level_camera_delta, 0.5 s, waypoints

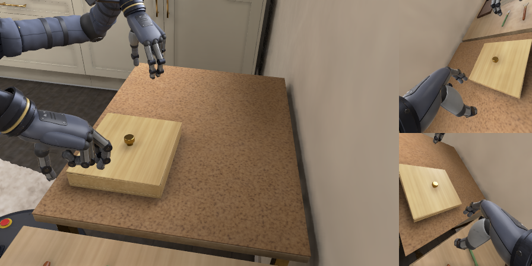R -202 399 413, 0 100 0, 89 0 45, 67, tips 15 5 125, 23 88 126, 6 88 126, -10 40 66, -21 39 60. L -129 386 791, 0 100 -1, -68 0 74, 73, tips 15 -3 125, 24 -90 126, 6 -91 125, -10 -40 66, -22 -39 59. Base. Camera 557, 3 61 80, 100 -5 0

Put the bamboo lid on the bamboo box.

R501500499500498500500t500500500i500501500m500501500r500500500l501501500 L504498532501492500500t500500500i500500500m500500500r500500500l501500499 B500500501
